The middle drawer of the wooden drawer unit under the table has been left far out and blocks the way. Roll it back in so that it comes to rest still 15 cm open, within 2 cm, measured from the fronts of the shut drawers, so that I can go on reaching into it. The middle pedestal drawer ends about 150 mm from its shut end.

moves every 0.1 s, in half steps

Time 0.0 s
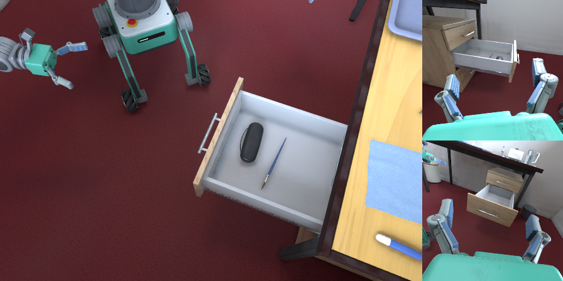C567 R405674383599507487488497401116e303603406 L568691466484511402404474513116e575605550

R498498502 L498496502
B502500504
B509499515
B518498530
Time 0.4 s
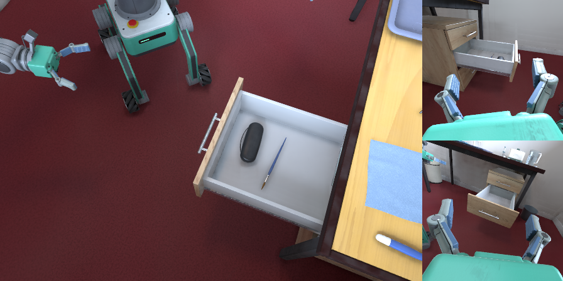C567 R409674380599507490490496401116e305603403 L569691469487511402404474510116e575605551

R500498498 L500498498 B527497544
B535497556
B541498566
R500498500 B545498573
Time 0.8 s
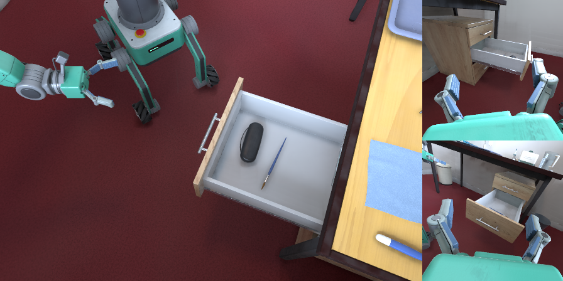C567 R436674366600507507507497400116e328603375 L580691480503512401404474494116e572605562

B546498576
B546498576
B544498574
B540497567
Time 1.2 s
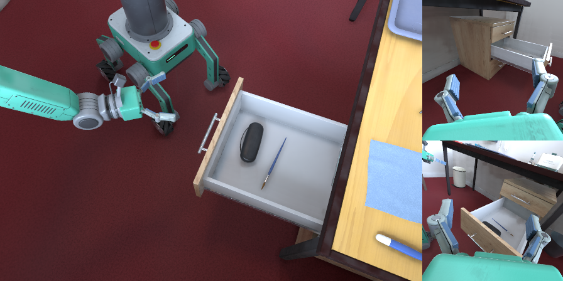C567 R474675357596507528528497404116e367602341 L590691499524512404407474474116e565605577

B533497556
B526498543
B517499529
B508499514
